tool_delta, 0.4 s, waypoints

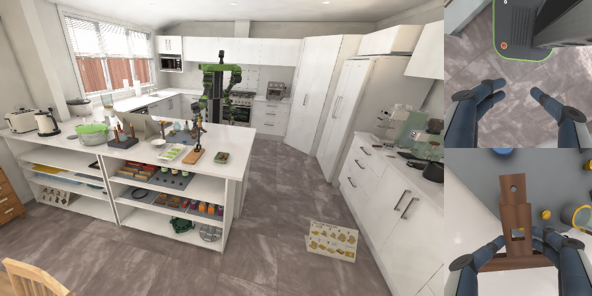R -227 668 1814, -15 97 17, -72 -23 66, 37, tips 0 -27 144, 12 28 146, -12 28 146. L 179 913 2741, 0 100 0, -58 0 82, 40, tips 0 29 145, 12 -28 146, -12 -28 146. Base. Camera 1675, 2 44 90, 100 -4 0

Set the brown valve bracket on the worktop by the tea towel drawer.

R486463505498510457485t500526491i500475491m500475491 L500500500500500500501t500500500i500501500m500501500 B500500500
